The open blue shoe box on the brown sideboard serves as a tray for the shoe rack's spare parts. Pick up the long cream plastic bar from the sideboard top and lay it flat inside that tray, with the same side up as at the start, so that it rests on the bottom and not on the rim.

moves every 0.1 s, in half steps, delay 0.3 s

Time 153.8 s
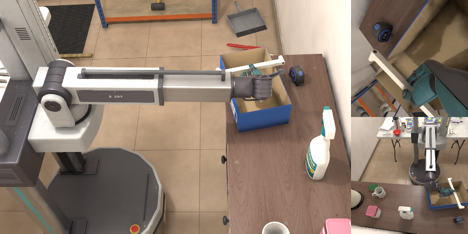C551 R545785533480504598516599499010t516535621i521562622m504559623r487557620l472558608e521756483

R504476498483482492500
R507472498478476489500
R505474496477474488500
R505476496475472486500t501520492m501494497r500498499
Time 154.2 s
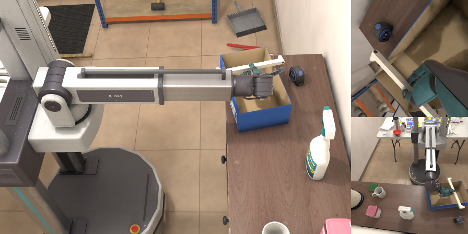C551 R545784533477507597518598497010t516535622i521561622m504558623r488555619l472557608e522753484

R505482496474472488500
R505484496475472486500
R505486496476472485500
R504488495476472485500
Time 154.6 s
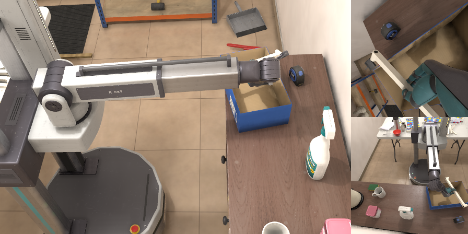C551 R545779532462525589528595485010t516535622i521561622m504558623r488555619l472557608e528743489

R504490495476472485500
R502490497478472483500
R502492497479472482500
R504492495480472480500
